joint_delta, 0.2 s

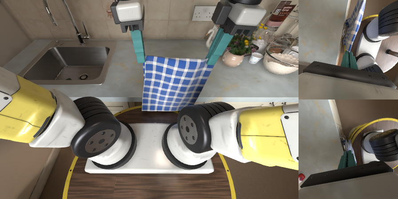R joints -15 -32 -7 129 -9 83 100, 261 -189 1179, 2 6 -100, -100 0 -2, 5. L joints -49 -21 -6 126 -4 78 -46, 262 25 1185, -1 -10 -99, -100 0 1, 3. Head 0 52. Camera -64 0 1394, 62 0 -79, 0 -100 0

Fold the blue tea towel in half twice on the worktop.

R509527481559490411490498 L510522479559491415478499
